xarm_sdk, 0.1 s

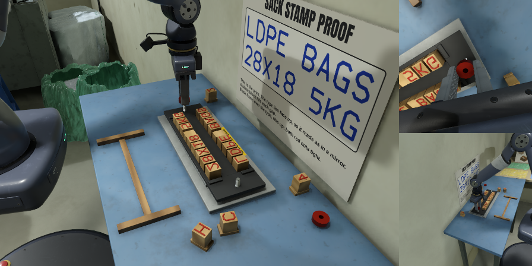R 475 144 70, 0 0 -100, 2 100 0, 27. Camera 387 -552 460, 15 80 -59, 98 -18 -1
arm.set_servo_cartesian([474.6, 144.1, 69.8, -179.9, 0.0, 179.0])
arm.set_gripper_position(212)

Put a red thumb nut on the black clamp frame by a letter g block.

arm.set_servo_cartesian([474.7, 144.6, 64.5, -179.9, 0.0, 179.0])
arm.set_gripper_position(124)
